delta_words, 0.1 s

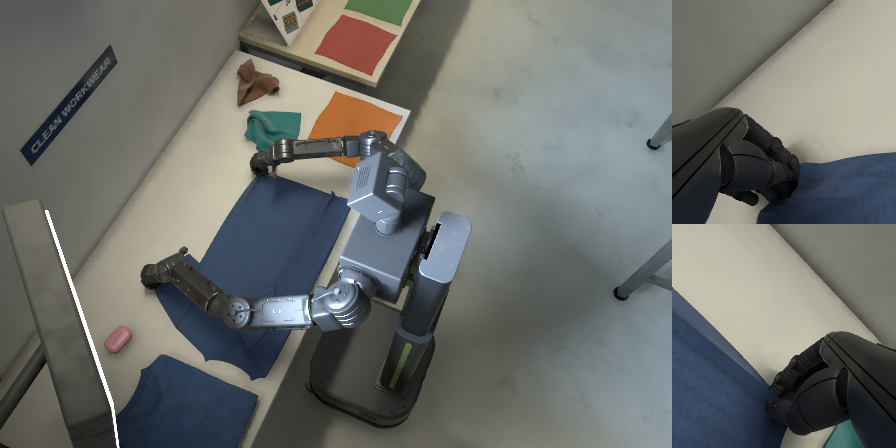R -215 1828 1222, 0 100 0, -92 0 39, 0, tips 14 34 103, 19 47 105, 4 46 105, -11 41 102, -23 42 92. L -520 1828 807, 0 100 0, 97 0 -25, 0, tips 13 -45 103, 21 -38 104, 3 -39 105, -11 -38 102, -24 -40 92. Base. Camera 2641, 3 87 49, 100 -3 0

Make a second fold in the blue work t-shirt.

R down 1t500517493i498488495m500495498r500501500l500500500 L up 6 near 1 tipaway 0t502484492i495508496m501505497r500500500l500500500 B500500500
